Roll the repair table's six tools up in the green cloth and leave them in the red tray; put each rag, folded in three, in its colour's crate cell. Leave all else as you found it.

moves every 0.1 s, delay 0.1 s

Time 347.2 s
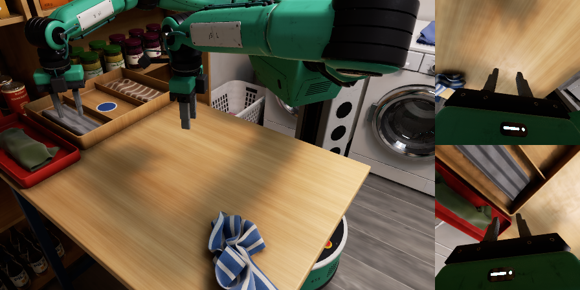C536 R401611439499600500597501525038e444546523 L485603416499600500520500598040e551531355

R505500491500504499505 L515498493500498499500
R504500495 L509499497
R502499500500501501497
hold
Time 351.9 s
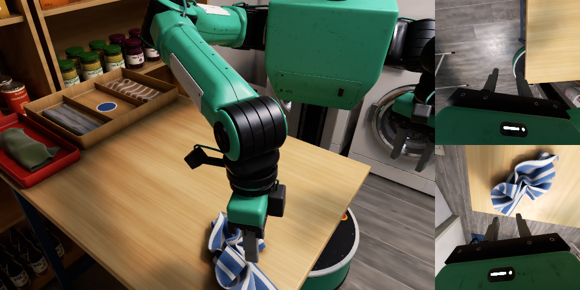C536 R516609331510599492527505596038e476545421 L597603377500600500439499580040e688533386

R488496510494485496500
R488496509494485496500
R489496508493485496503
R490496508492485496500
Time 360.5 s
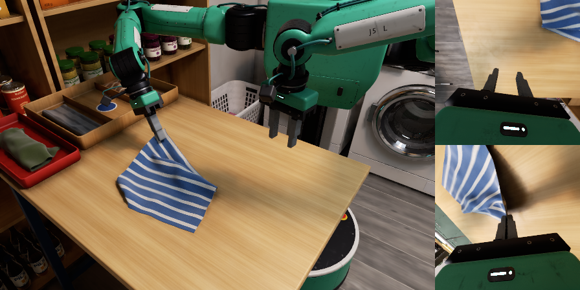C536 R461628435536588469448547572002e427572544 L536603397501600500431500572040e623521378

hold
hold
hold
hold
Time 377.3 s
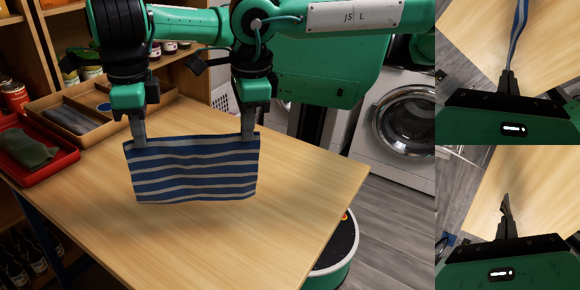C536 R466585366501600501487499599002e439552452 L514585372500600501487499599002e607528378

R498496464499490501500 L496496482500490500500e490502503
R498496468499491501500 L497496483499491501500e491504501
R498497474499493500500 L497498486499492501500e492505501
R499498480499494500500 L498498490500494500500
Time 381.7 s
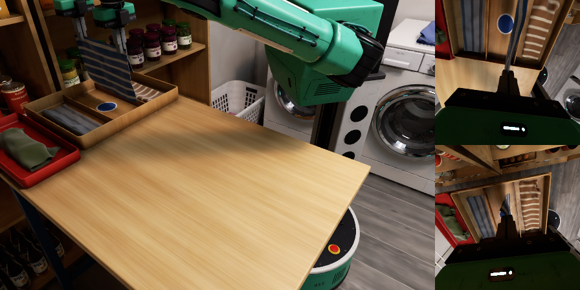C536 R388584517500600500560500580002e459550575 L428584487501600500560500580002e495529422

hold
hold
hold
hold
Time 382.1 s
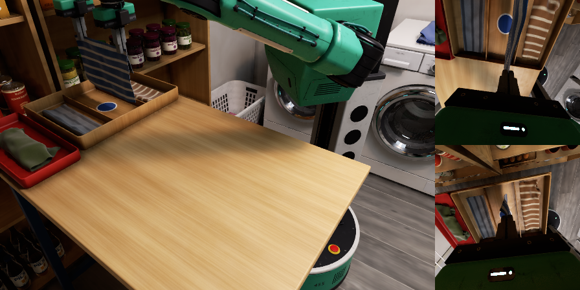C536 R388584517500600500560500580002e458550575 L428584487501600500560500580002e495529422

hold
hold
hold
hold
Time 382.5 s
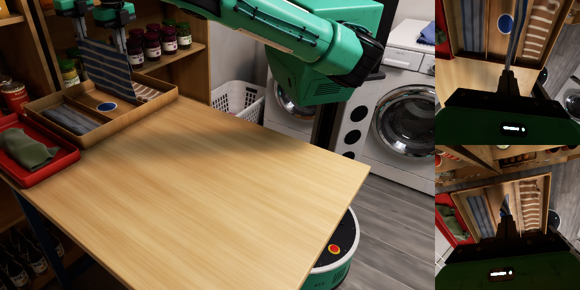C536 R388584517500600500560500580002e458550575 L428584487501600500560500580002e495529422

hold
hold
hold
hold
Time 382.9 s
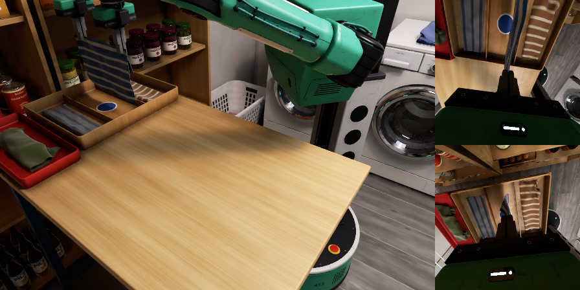C536 R388584517500600500560500580002e458550575 L428584487501600500560500580002e495529422

hold
hold
hold
hold
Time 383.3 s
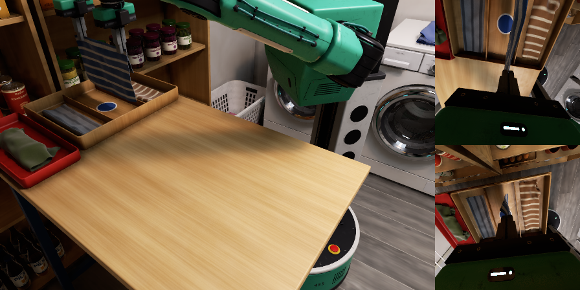C536 R388584517500600500560500580002e458550575 L428584487501600500560500580002e495529422

hold
R502500499 L502500499
R503505501 L503505501
R504510504 L503511503500500501500
R504515507499501501500 L503515506499501501500
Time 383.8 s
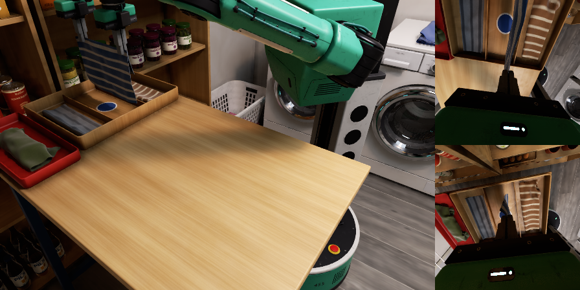C536 R389585517500600500560500580002e458550576 L429586487500600500560500580002e495529422

R503519508 L503517507499501501500
R503519507 L503517506
R503516503499500500500 L502516503500500501500
R501515500 L501515499e497507501
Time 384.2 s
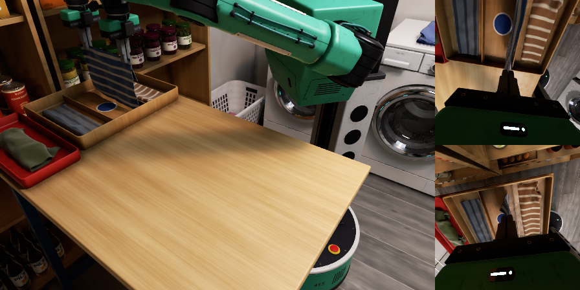C536 R389593521499600499560501580002e459555582 L429593490499600499560501580002e493532422

R499513497501500500500 L500514496501500500500e496508500
R498512494 L498513495e496510498
R497512492 L497512493501501499500e496511498
R496512492 L495512491
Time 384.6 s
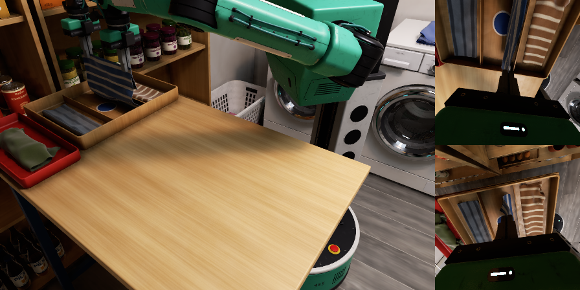C536 R388600519500600500560500580002e458558581 L428600489500600500560501580002e492535421

R494512491 L494513490500500501500
R493512489499500501500 L493513489
R493513488 L492512487499500501500
R492512488499500502500 L492512487498500502500
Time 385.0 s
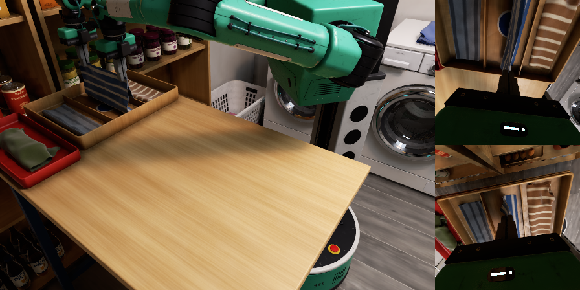C536 R385606515499600499560501580002e457560576 L425606484499600500560501580002e491539420

R492511488498500502500 L492512488498500502500
R493510489498500502500 L493510489498500502500
R494510490498501502500 L492510489498500502500
R493509490498501502500 L493510489498500502500e498505503
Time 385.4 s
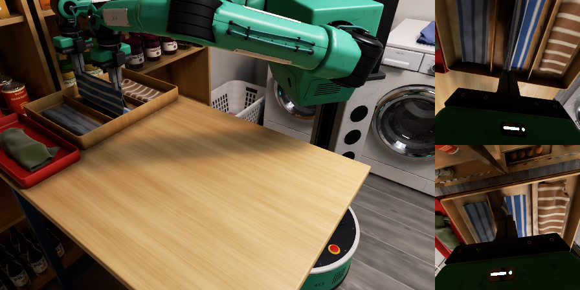C536 R381612510497600497560504580002e456563571 L421611479497600496560505580002e491542418

R493509489498500503500 L493509490497500502500
R495508489497500503500 L494507490497500503500
R496507490497500503500 L495508491498500503500
R496506492498500502500 L496506492498500502500
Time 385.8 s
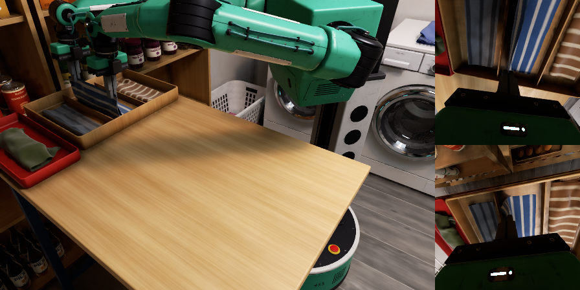C536 R378616505494600493560510579002e455566567 L417616475493599492560510580002e490543419

R498504494499500501500 L497504494
R500502497499500501500 L499501497499501501500
hold
hold
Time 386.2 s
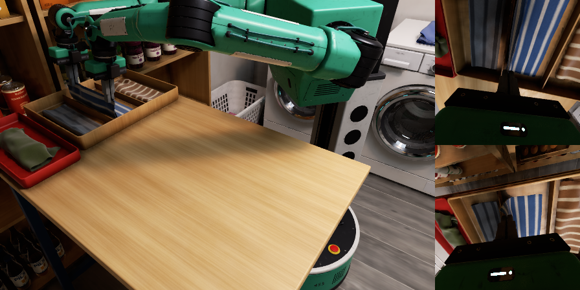C536 R377618503492599491560512579002e455568566 L416618473492599491560512579002e490544418

hold
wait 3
R502498501 L501499500
hold
hold
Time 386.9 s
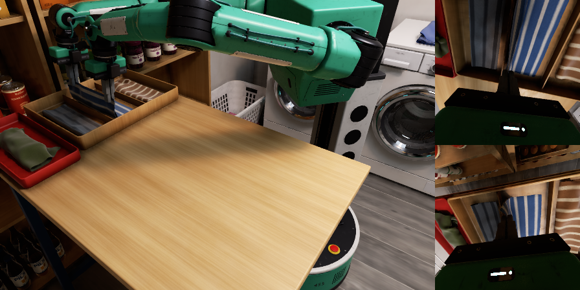C536 R377618504492599491560512579002e455568566 L416618473492599491560512579002e490544418

hold
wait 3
R505502504498500502500 L505502504498500502500
R509504508496500504500 L508505507497500504500
R511505512495500505500 L509506510495500505500
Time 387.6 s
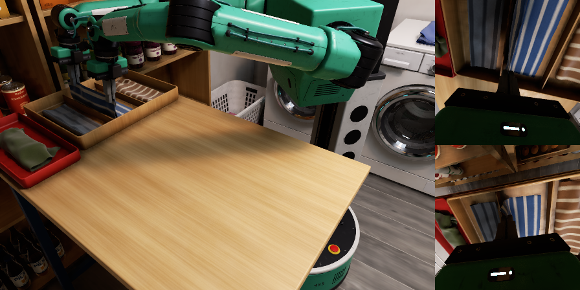C536 R378619505490599489560515579002e455568569 L417619474490599489560515579002e490544419

R512506512494500505500 L509506511494500505500
R511507511494500505500 L510508510494500505500
R510508510494500505500 L510508509494500505500
R509508509494500505500 L509508509494500506500e499495517
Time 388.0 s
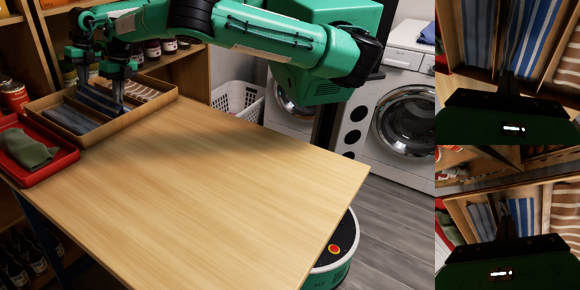C536 R382622510482596481558526577002e458571585 L420622479483597480558526577002e490542423

R509509509493500505500 L509509509494500506500
R508509508494500505500 L509509509494500505500
R507510508495500505500 L508510507495500505500
R506510506495500505500 L507511506495500505500
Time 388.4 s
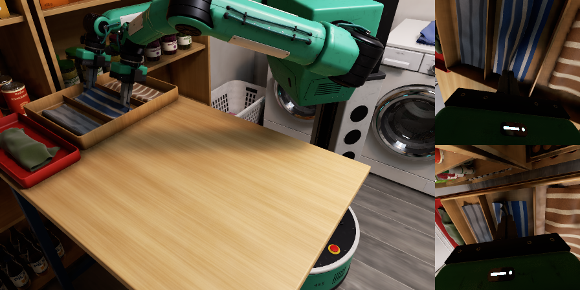C536 R385627514475593472556537574002e462576597 L424627484475593471556538574002e490539430

R507511506495500504500 L507511506495500505500
R506509505496500503500 L506509506496500504500
R505507503497500503500 L504506504497500503500e497509507
R503503501498500502500 L503503501
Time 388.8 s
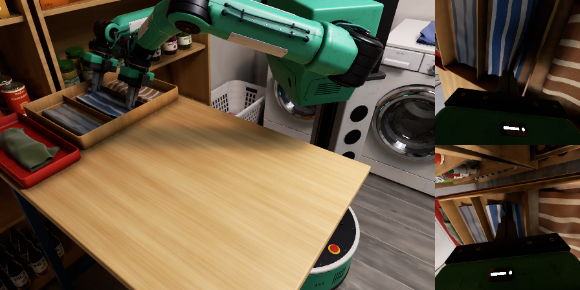C536 R387632517470589466554545571002e466580605 L426632487469589465553546571002e489540436

hold
hold
hold
R501499500500500500515 L501499499500500500514
R501499500500500500508 L501499499500500500508
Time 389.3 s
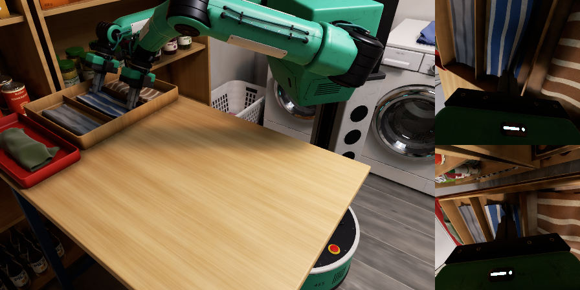C536 R388632518469588465553547571002e467581607 L426632487469588465553547571002e489541436

L501498500
L501498500
R501499499500500500508 L501499499500500500508
R501498499 L501499499
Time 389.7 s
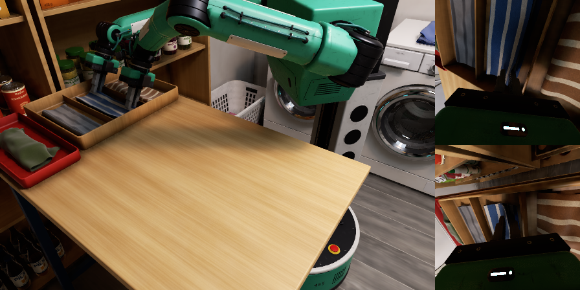C536 R388632518469588464553547571010e467581607 L426632487469588465553547571010e489541436

hold
L501498500
R502498500
R502496501502500500500 L502496500501500500500
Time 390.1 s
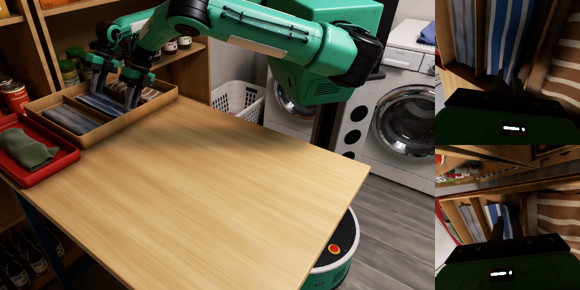C536 R387632518469588464553547571018e466581607 L426632487469588465553547571018e489541436

R503493501503500499500 L503494500502500498500
R503490501503500497500 L503490501504500497500
R503487502504500496500 L503488502505500496500
R503485502505500495500 L503486501505500495500
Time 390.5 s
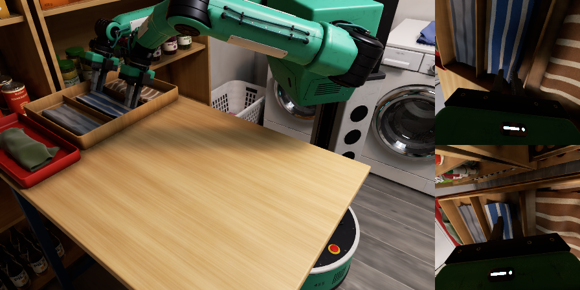C536 R388630518471590467554543572018e466579606 L427630487471590468554543572018e489541434

R503483501506500494505 L503484501506500495505
R503479500507500494500 L503480499507500494500
R506477498507500494500 L504477499507500494500e502497488
R507475498507500494500 L505475498506500494500e503495489
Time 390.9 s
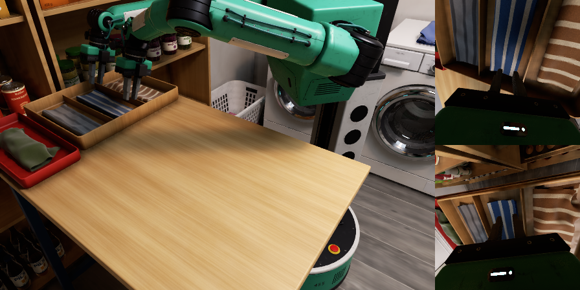C536 R389623519479595476557532575023e463574601 L427623488479595476557532576023e490540429

R508473496506500495515 L508473497506500495515e504493488
R511471494506500496500 L511470493506500496500
R515470489505500496517 L515469489505500496517
R518468486505500496500 L519468486504500495500
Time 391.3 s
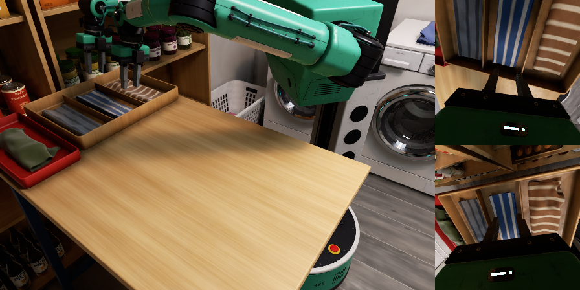C536 R392611518487598485559520578038e461567596 L430611487486598485559520578038e492535422

R520467485505500496515 L521468486504500496515e511487478
R520469485504500496500e497480484 L520470485504500496500e512487478
R519472485503500497510 L519472486503500497509
R516477487503500497500 L516477487503500497500
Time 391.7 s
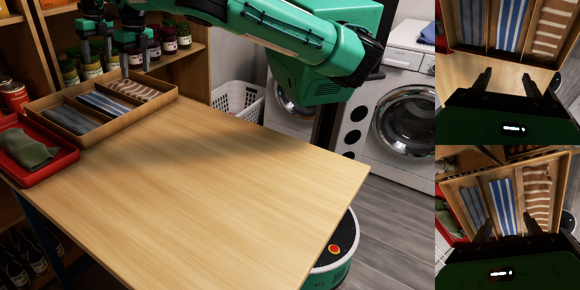C536 R400598512492599492560511579071e460558590 L438598481492599492560511579071e498529411

R512482490 L512483490
R506490494501500499500 L506491495501500499500
hold
L501499500
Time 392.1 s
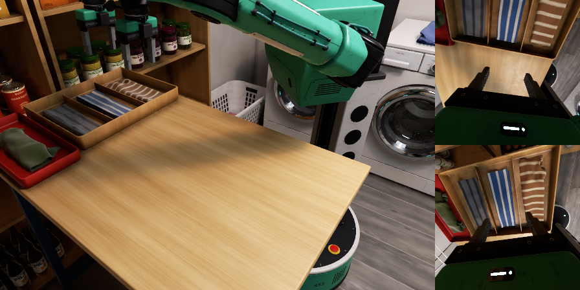C536 R405590508495600495561507579081e460554586 L443590477495600495560507579080e502526405

hold
hold
hold
hold
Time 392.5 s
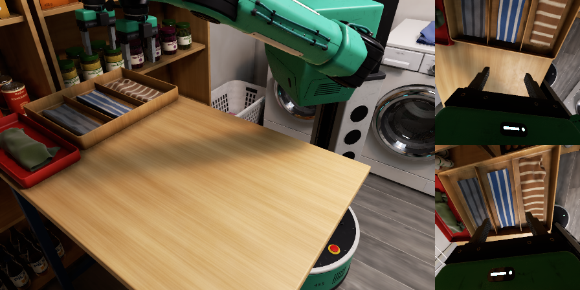C536 R405590508495600495561507579081e460554586 L443590477495600495560507579080e502526405

hold
hold
hold
hold
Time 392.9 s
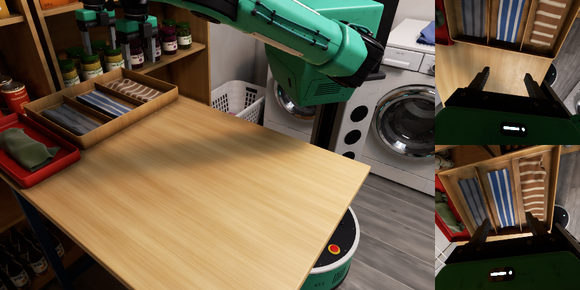C536 R405590508495600495561507579081e460554586 L443590477495600495560507579080e502526405

hold
hold
hold
hold
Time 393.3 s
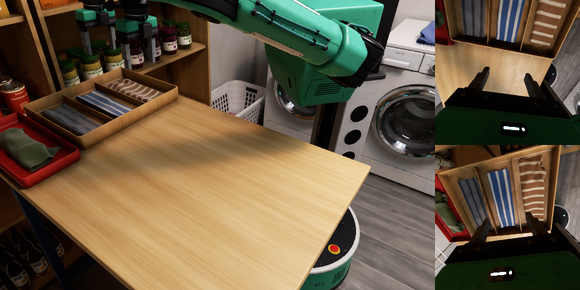C536 R405590508495600495561507579081e460554586 L443590477495600495560507579080e502526405

done
